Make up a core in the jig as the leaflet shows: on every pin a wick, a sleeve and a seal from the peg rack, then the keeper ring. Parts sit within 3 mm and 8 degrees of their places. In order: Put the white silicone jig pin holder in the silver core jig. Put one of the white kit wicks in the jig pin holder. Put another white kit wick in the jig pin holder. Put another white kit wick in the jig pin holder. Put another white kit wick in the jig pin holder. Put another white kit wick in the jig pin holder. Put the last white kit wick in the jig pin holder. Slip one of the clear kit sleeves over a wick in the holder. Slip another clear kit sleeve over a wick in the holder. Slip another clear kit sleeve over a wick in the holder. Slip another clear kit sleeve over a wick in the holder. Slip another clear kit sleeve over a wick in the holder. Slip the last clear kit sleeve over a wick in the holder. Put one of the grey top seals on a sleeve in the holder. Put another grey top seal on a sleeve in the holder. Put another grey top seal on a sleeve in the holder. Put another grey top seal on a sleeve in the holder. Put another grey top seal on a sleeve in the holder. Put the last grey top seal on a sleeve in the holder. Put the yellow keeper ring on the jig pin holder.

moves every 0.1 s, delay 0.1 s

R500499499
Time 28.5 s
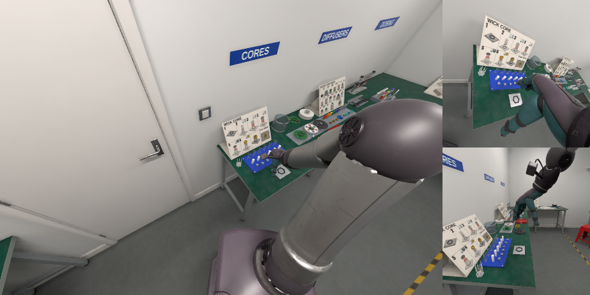C549 R561659355500600500512500599096t515488623i521606624m504606625r487607622l472604602e549534280 E507549

B500498501
B501492505
B503484510
B504477515
B506469519
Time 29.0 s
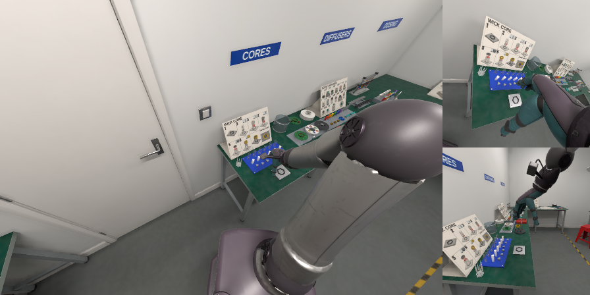C549 R567659358500600500511500599096t515488623i521606624m504606625r487607622l472604602e556534282 E507549

B507462524
B508456528
B509451532
B511445535
R501500499 B512441538
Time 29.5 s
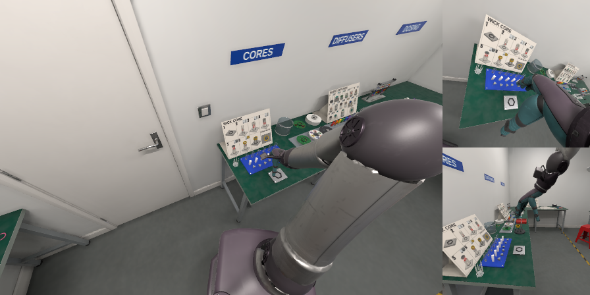C550 R569660355500600500508500600096t515488623i521606624m504606625r487607622l472604602e560535279 E507549

B512437540
B513434542
B514432544
B514431544
B514431544
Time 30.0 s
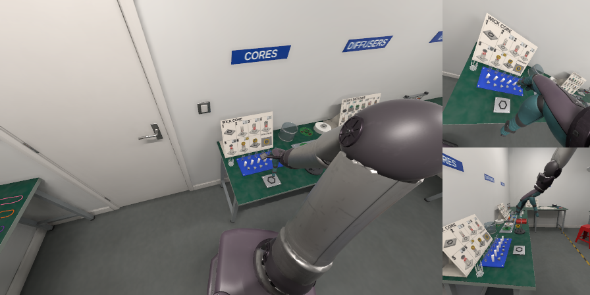C549 R568659358500600500508500600096t515488623i521606624m504606625r487607622l472604602e558535282 E507549

B514431544
B514433544
B514435542
B513438540
B511441538
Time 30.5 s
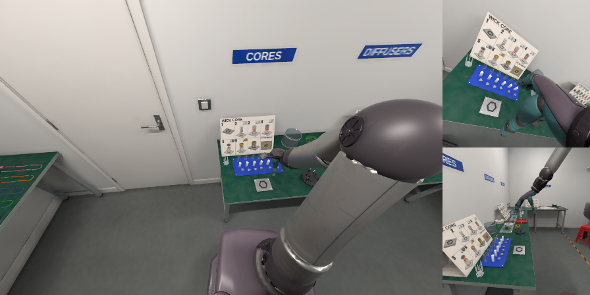C550 R570660356500600500508500600096t515488623i521606624m504606625r487607622l472604602e560535280 E507549

B510446535
B509451531
B508457527
B507464523
B506471519
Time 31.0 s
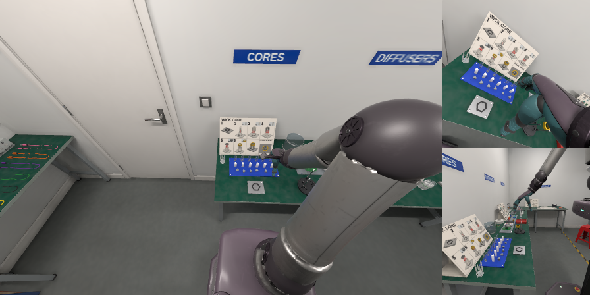C549 R566659356500600500511500599096t515488623i521606624m504606625r487607622l472604602e554534280 E507549

B504478515
B502485510
B501493504
hold
hold
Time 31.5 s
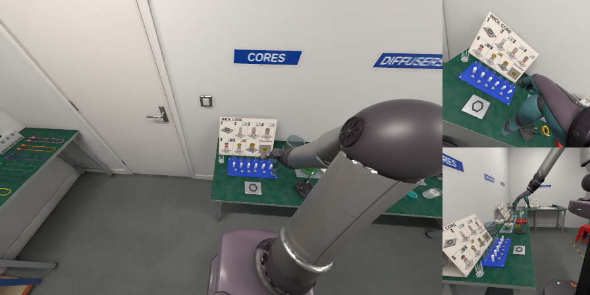C549 R566658357500600500512500599096t515488623i521606624m504606625r487607622l472604602e554533281 E507549

hold
hold
hold
E496501
E479503
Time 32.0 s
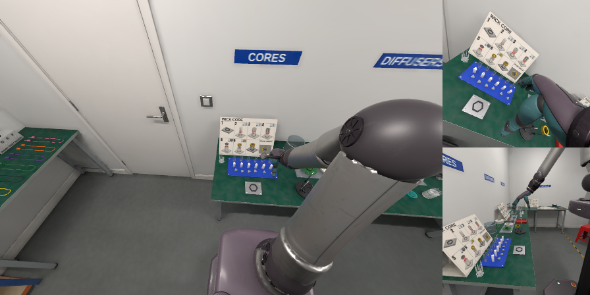C549 R566658357500600500511500599096t515488623i521606624m504606625r487607622l472604602e554533281 E507549

E455506
E440508
E445508
hold
hold
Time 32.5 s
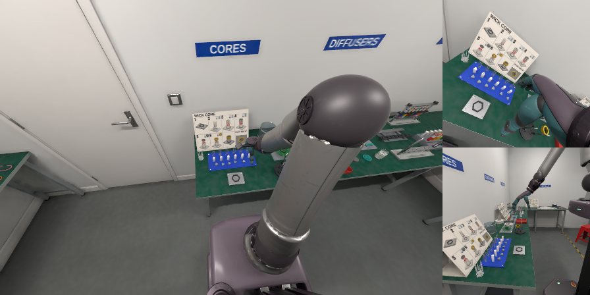C551 R541659366500600500490500599096t515488623i521606624m504606625r487607622l472604602e546534290 E492551

hold
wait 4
R501500499
R501504499e500504500
R500509499e500510500
R500516499e500517500
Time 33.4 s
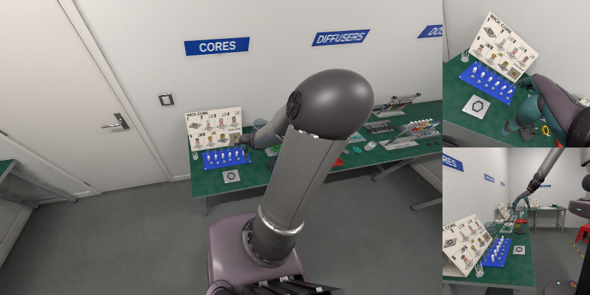C552 R530659371500600500485500599096t515488623i521606624m504606625r487607622l472604602e538535295 E491552

R500522499e499523500
R500528499e496527503
R500533499e493529506
R500533499e493530506
R501531499e495529503
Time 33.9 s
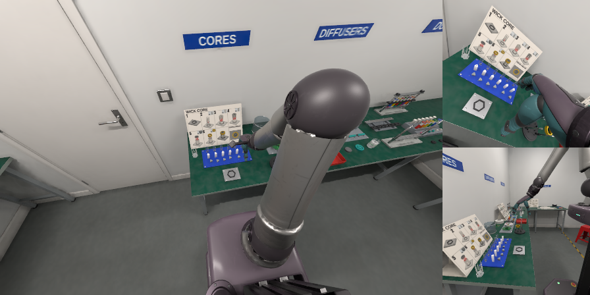C552 R526662372500600500486500599096t515488623i521606624m504606625r487607622l472604602e533538297 E491552

R501529499e498529501
R501529498e499529500
R501527498e501529499
R501528499e500528500
R501526499e501528499
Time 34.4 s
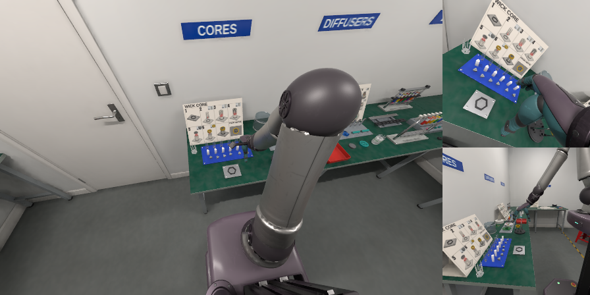C552 R533663369500600500486500599096t515488623i521606624m504606625r487607622l472604602e539538295 E491552

R500528499e500528500
R500528499e500529500
R500527499e501529499
R501527499e501528499
R501527499e501528499
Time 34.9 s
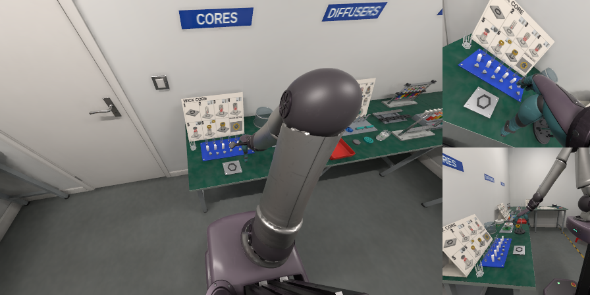C552 R528664370500600500484500599096t515488623i521606624m504606625r487607622l472604602e536539296 E491552

R501528499e499529501
R500528499e500528500
R500528499e499528501
R500527499e500528499
R501527499e501528499
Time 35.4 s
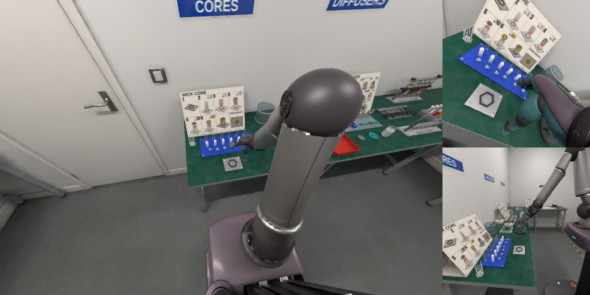C551 R526661372500600500484500599096t515488623i521606624m504606625r487607622l472604602e533536298 E491552

R501526499e503528497
R501522499e508527493
R501516499e507521494
R501509499e505513496
hold
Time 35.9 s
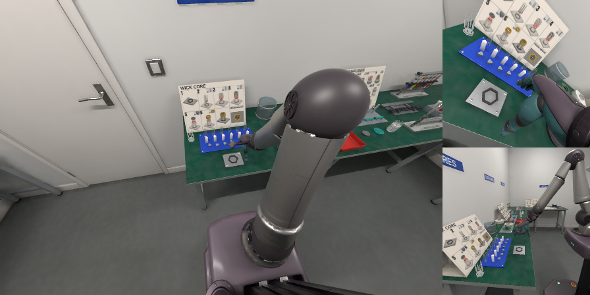C553 R530662368500600500485500599096t515488623i521606624m504606625r487607622l472604602e539537292 E491552

hold
hold
hold
Ri499500500m500496500
Ri497500500m500476497r500484501l500495502
Ri496500500m501450480r500456492l502471507
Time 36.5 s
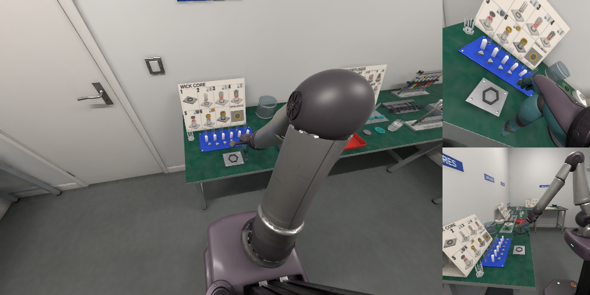C552 R529658369500600500486500599096t515488623i520606624m504598625r487603622l472603603e537533293 E491552

Ri495500500m502446456r502438465l506442491
Rm502467457r503453448l507442463
Rm501488474l505468455
Rr501497481l501493468
Rm500499495l500500490
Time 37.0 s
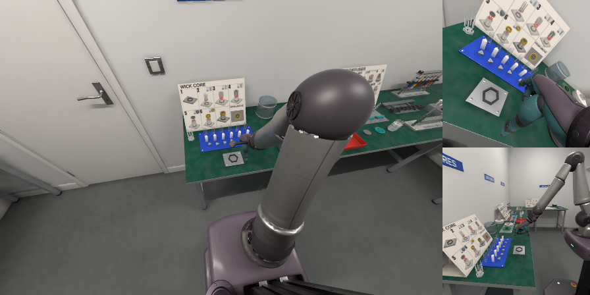C552 R529658369500600500486500599072t515488623i515605624m506544578r490539571l479538565e537533293 E491552

Rr500501495l500501495
Rr500501496
Rr500500498
Rr500500499
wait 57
R494497502500497500500t500511502i500483502
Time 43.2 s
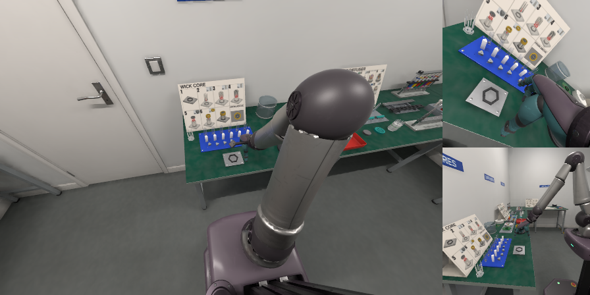C552 R529658369500600500486500599072t515488623i515605624m506544574r490540566l478539560e537533293 E491552

R487495505500493500500
R483493508500491500500t500513501i500486501e541506501
R483491509500490500500t500510500i500491500e552509502
R482490510501490500500t500509500i500497500e557513503
R478488512501488501500t500509500i500497500e557517508
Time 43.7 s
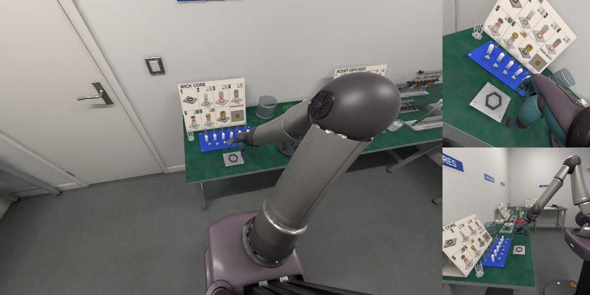C552 R524656372501600499475501597044t515505625i515585626m506544574r490540566l478539560e551535294 E491552

R472487515501485501500t500503500i500496500e555523513
R468485518501483501500t500515499i501481498m500500497r500500498l501500498
R465485519500481501500t500501500i500499500m500499500r500500501l501500500
R463486520500480501500t500504499i500498499r500500501
R462488521500480501500t500495499i500509500m500500502l500500501
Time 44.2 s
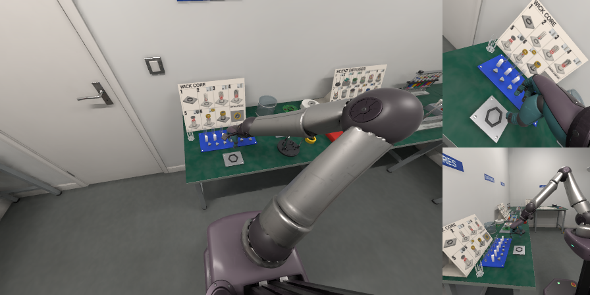C552 R511651379500600500454501589031t515514625i515578625m506543574r490540566l479539559e571546302 E491552

R461490521500479501500t500497500i500505500
R460492521500478500500
R459494522500478500500
R458496523500478500500
R457497523501477501500e499549546
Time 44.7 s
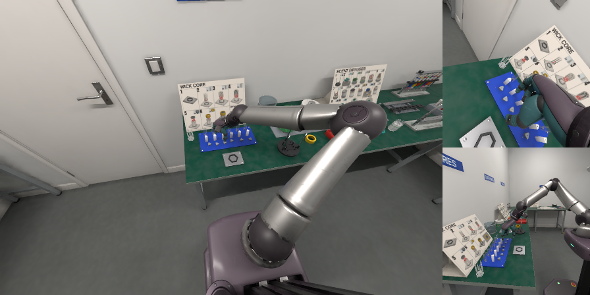C552 R495648388501600499430501571037t515511625i515582625m506544575r490540566l479539560e578562317 E491552

R457498522501477501500e493549545
R457499522501477501500e486548543
R458501522500478500500e478546542
R458503522500479500500
R459505521500479500500
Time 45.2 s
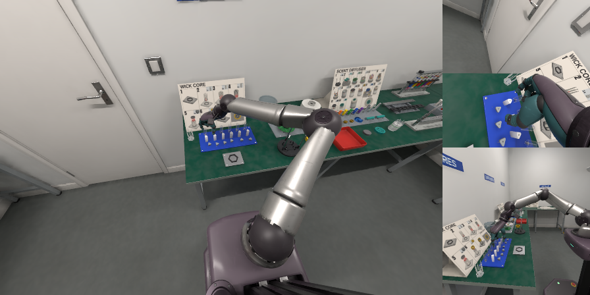C552 R478648398500600500411500546037t515511625i515582625m506544575r490540566l479539560e573581334 E491552

R461507520500479501500
R462508519500480501500
R463509518500481500500
R464509518501483500500
R467509517501484500500
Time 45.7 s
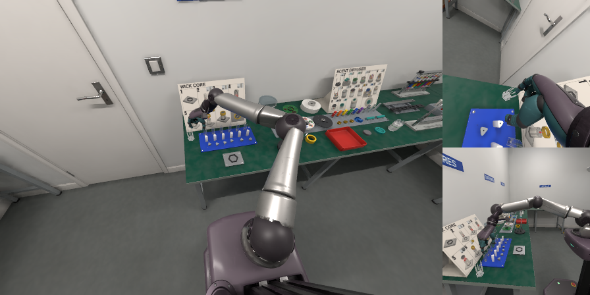C552 R463651406500600499402500520037t515511625i515582625m506544575r490540566l479539560e557594346 E491552

R471510516501485500500
R475510514500486500500
R479509511500488500500
R486506507
hold
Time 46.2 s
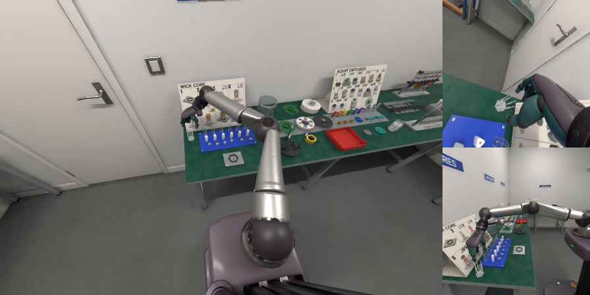C552 R453655412500600499400500503037t515511625i515582625m506544575r490540566l479539560e542602351 E491552

hold
hold
R501499499
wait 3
R501498499
R501497499
hold
